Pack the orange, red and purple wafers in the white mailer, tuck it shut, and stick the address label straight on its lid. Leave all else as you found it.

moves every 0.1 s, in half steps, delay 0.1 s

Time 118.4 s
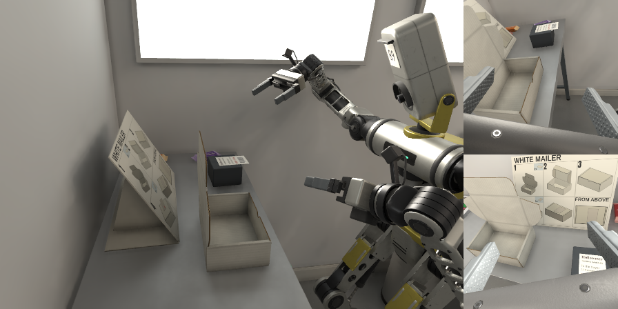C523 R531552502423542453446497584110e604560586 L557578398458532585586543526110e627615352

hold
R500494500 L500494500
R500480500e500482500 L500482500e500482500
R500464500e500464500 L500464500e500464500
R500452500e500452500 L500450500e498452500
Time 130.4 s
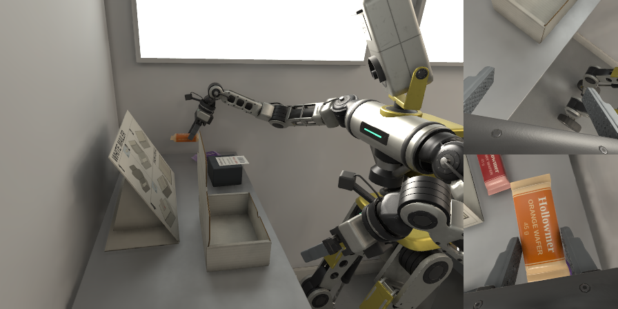C523 R463609557452587495488500599049e557586565 L552597376462577552580500559110e633593335

R554486403498490500500
R555486402498488500500
R555488402500488500500
R555486402500490502500
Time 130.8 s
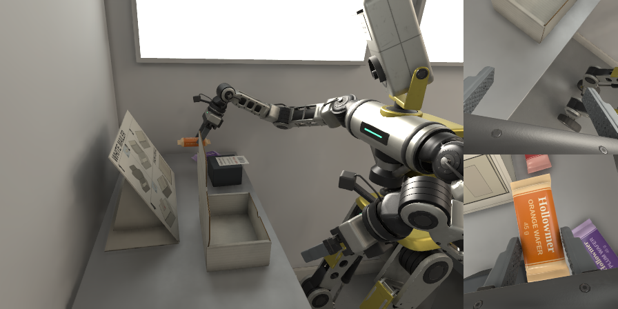C523 R474606537451587491481500598049e561588567 L552597376462577552580500559110e633593335

R555486400498490502500e489518482
R555488400498488500500
R555488400500488500500
R555486402500490500500
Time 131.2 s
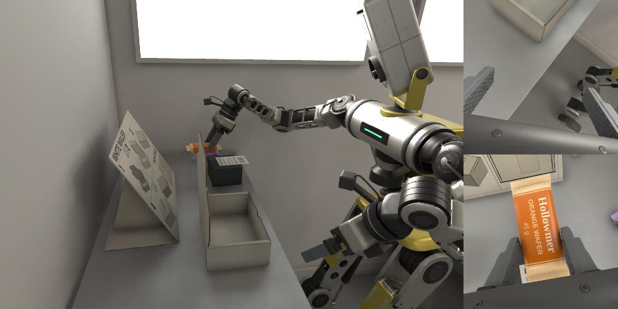C523 R486603516451586486473500596049e560591564 L552597376462577551580500559110e633593335

R555484402498490502500
R555486402498490502500e464502458
R553488401500490500500e460490457
R551490401500492500500e456476456
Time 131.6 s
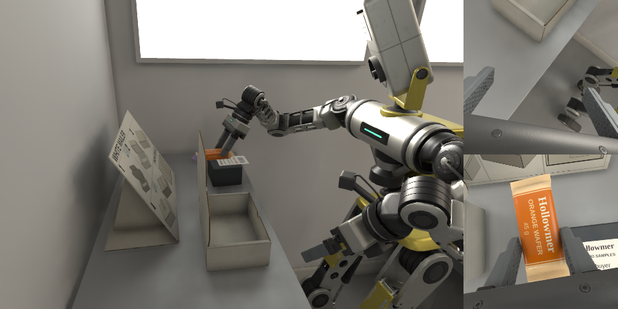C523 R497600494451586483466500594049e553593557 L552597376462577551580500560110e633593335

R547494398e453466452
R543500396e450460443
R535508394500504498500e450458433
R527518397500512498500e453458417
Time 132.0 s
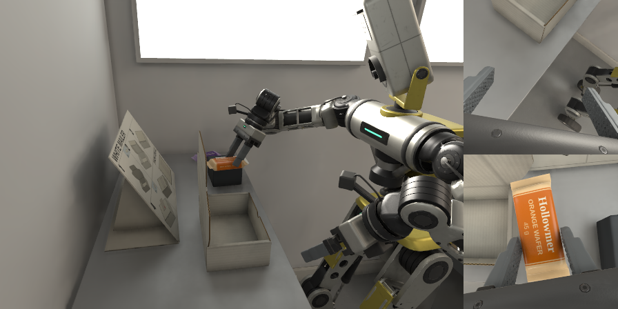C523 R506599476452586481463500593049e543586546 L552597376462577551580500560110e633592335

R518528402501520496500e460464408
R511532407501524496500e468466410
R506528426499520496500e480470426
R504520448498514498500e489482442
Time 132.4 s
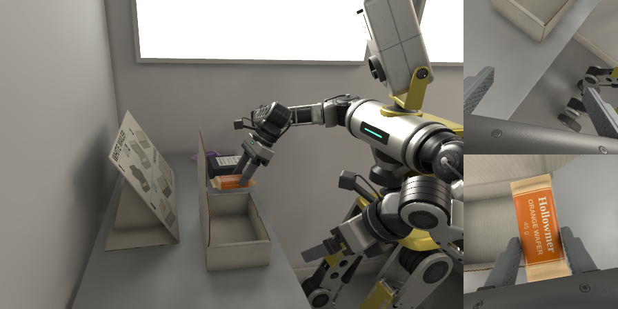C523 R511604452452587488476500597049e534578527 L552597376462577551580500560110e634592335

R502510474500508498500
R500502490500502500500
hold
hold
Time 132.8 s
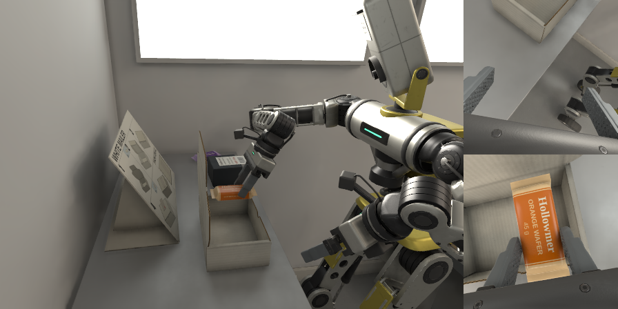C523 R511607444452588492483500598049e532576519 L552597376462577551580500560110e633593335

hold
hold
R482512499
R468528497
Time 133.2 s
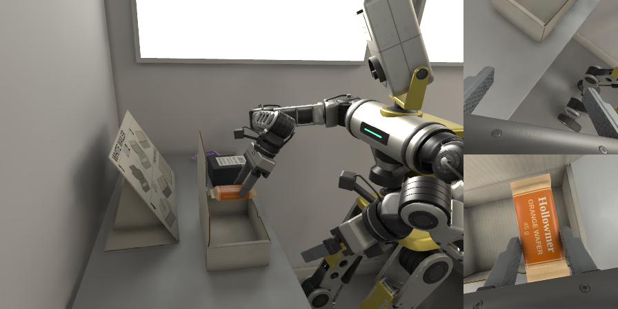C523 R511607444452587491482500598049e532576519 L552597376462577551580500560110e633593335

R472546499
R483556503
R493562507
R497562508
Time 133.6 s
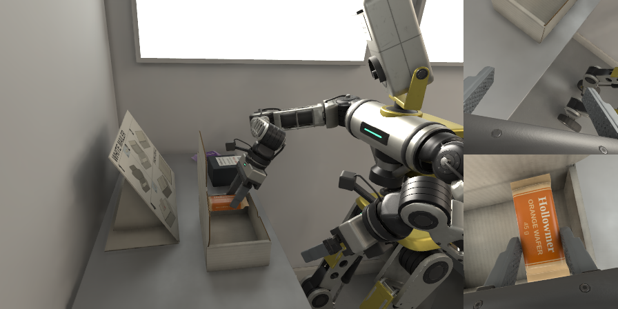C523 R506617444452588492482500598049e533580520 L552597376462577551580500560110e633593335

R499554506
R499544504
R502538500
R502532500
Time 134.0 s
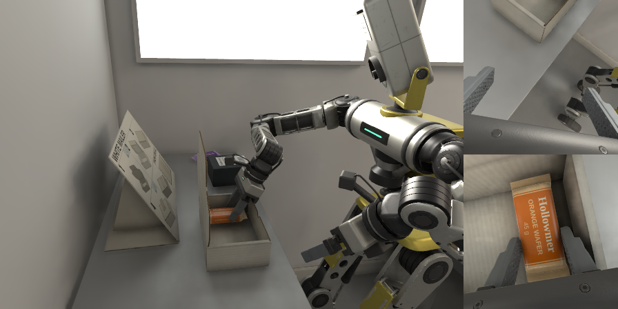C523 R505627446452587491482500598049e535585522 L552597376462577551580500560110e633593335

R500518500
R500506500
hold
hold
R500500500500500500510
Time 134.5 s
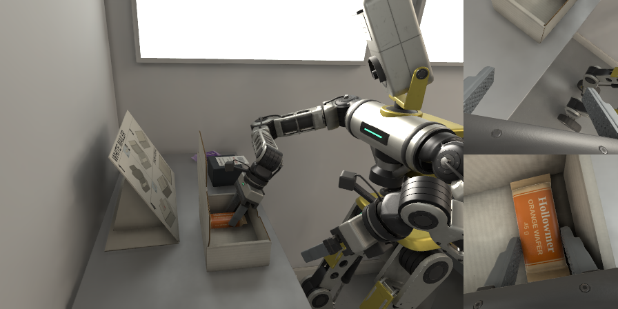C523 R506632446452587491482500598049e535588522 L552597376462577551580500560110e633593335

R500500500500500500505
hold
hold
R500486500
